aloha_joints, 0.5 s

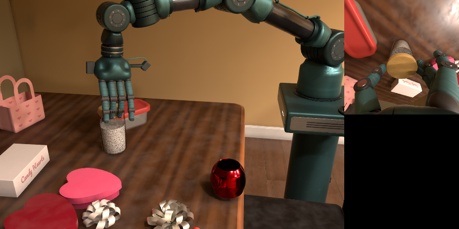R joints -35 59 44 -2 71 -88, 666 464 138, 8 7 -99, -58 81 1, 70, tips 0 -45 144, 35 77 145, 12 42 146, -12 43 146, -35 78 145. Camera 316 1294 508, 19 -89 -41, -98 -20 -2
[-0.615, 1.032, 0.764, -0.041, 1.236, -1.541, 0.55, 0.000, -0.045, 0.144, 0.035, 0.077, 0.145, 0.012, 0.042, 0.146, -0.012, 0.043, 0.146, -0.035, 0.078, 0.145]

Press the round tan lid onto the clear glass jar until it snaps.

[-0.614, 1.033, 0.765, -0.042, 1.235, -1.539, 0.74, 0.000, -0.057, 0.144, 0.035, 0.094, 0.136, 0.012, 0.054, 0.146, -0.012, 0.054, 0.146, -0.035, 0.095, 0.135]
